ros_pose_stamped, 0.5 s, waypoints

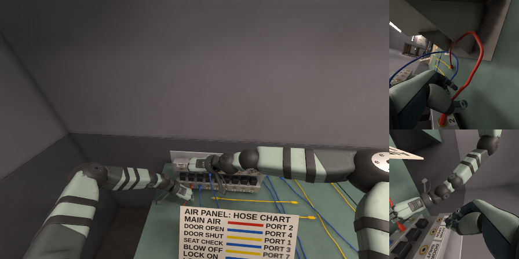R 503 49 1118, 46 15 -88, -1 99 16, 0, tips 12 37 104, 20 42 105, 6 43 105, -8 36 47. L 497 83 880, 28 -14 -95, 24 97 -8, 17, tips 13 -18 104, 12 -60 105, 6 -37 62, -8 -34 55. Base. Camera 143 10 1595, 81 9 -58, 11 -99 0
right_pose: {position: {x: 0.5028, y: 0.0494, z: 1.1184}, orientation: {x: 0.012, y: 0.968, z: 0.079, w: 0.237}}
right_gripper: {position: 0.0000}
right_thumb: {thumb_x: 0.0124, thumb_y: 0.0373, thumb_z: 0.1041}
right_index: {index_x: 0.0199, index_y: 0.0416, index_z: 0.1053}
right_middle: {middle_x: 0.0058, middle_y: 0.0432, middle_z: 0.1050}
right_ring: {ring_x: -0.0084, ring_y: 0.0359, ring_z: 0.0474}
left_pose: {position: {x: 0.4970, y: 0.0829, z: 0.8796}, orientation: {x: 0.113, y: 0.981, z: -0.056, w: 0.150}}
left_gripper: {position: 0.0170}
left_thumb: {thumb_x: 0.0129, thumb_y: -0.0185, thumb_z: 0.1045}
left_index: {index_x: 0.0125, index_y: -0.0595, index_z: 0.1050}
left_middle: {middle_x: 0.0056, middle_y: -0.0365, middle_z: 0.0621}
left_ring: {ring_x: -0.0081, ring_y: -0.0336, ring_z: 0.0551}
base: {forward: 0.0000, left: 0.0000, turn_left: 0.000}

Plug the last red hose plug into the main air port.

right_pose: {position: {x: 0.5026, y: 0.0493, z: 1.1185}, orientation: {x: 0.012, y: 0.968, z: 0.079, w: 0.237}}
right_thumb: {thumb_x: 0.0135, thumb_y: 0.0463, thumb_z: 0.1008}
right_index: {index_x: 0.0189, index_y: 0.0369, index_z: 0.1035}
right_middle: {middle_x: 0.0053, middle_y: 0.0395, middle_z: 0.1033}
right_ring: {ring_x: -0.0083, ring_y: 0.0356, ring_z: 0.0475}
left_pose: {position: {x: 0.4903, y: 0.0860, z: 0.8740}, orientation: {x: 0.138, y: 0.980, z: -0.054, w: 0.131}}
left_gripper: {position: 0.0168}
left_thumb: {thumb_x: 0.0125, thumb_y: -0.0181, thumb_z: 0.1045}
left_index: {index_x: 0.0124, index_y: -0.0592, index_z: 0.1050}
left_middle: {middle_x: 0.0056, middle_y: -0.0366, middle_z: 0.0623}
left_ring: {ring_x: -0.0084, ring_y: -0.0338, ring_z: 0.0549}
base: {forward: -0.0001, left: 0.0000, turn_left: 0.000}
